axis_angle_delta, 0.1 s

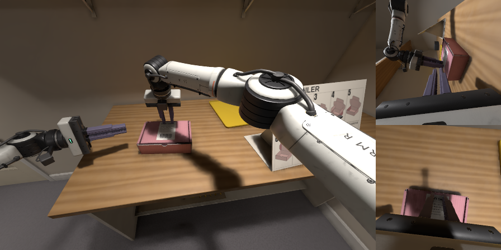R 622 48 900, 27 -1 -96, -5 -100 0, 27. L 534 215 940, 35 -93 -13, -21 5 -98, 8. Base. Head -5 40. Camera 153 -7 1260, 76 -6 -64, -8 -100 0

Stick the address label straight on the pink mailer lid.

right position: 0.0 0.0 -0.8; rotation: -0.38 0.93 -0.02 0.4; gripper: 2.7
left position: 0.1 0.0 -0.1; rotation: -0.18 0.98 -0.02 0.1; gripper: 0.9
base: 0.0 0.0 0.0
head: 0.1 0.0
